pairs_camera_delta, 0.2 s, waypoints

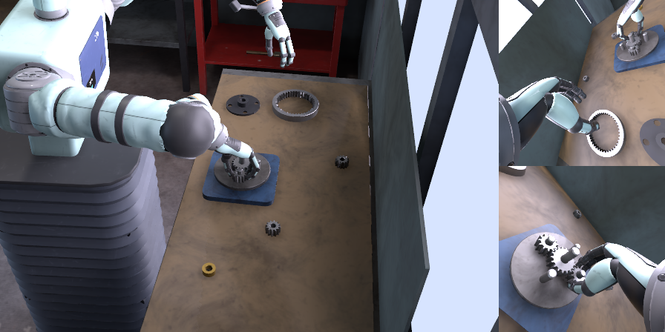R -23 17 1333, 0 74 67, 100 4 -5, 25, tips 14 20 104, 20 56 105, 5 59 105. L 72 -280 1474, 0 74 67, -59 -54 60, 47, tips 13 -9 105, 20 -69 105, 5 -69 105. Camera 1822, 0 -74 -67

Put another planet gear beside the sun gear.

R: position x=-1 y=+1 z=+0 grip=+2 thumb thumb_x=+0 thumb_y=-1 thumb_z=+0 index index_x=+0 index_y=+1 index_z=+0 middle middle_x=+0 middle_y=+1 middle_z=+0 | L: position x=+0 y=+0 z=+0 rotation rx=+0.1 ry=+0.0 rz=+0.0 grip=+1 thumb thumb_x=+0 thumb_y=+1 thumb_z=+0 index index_x=+0 index_y=+0 index_z=-1 middle middle_x=+0 middle_y=+0 middle_z=+0
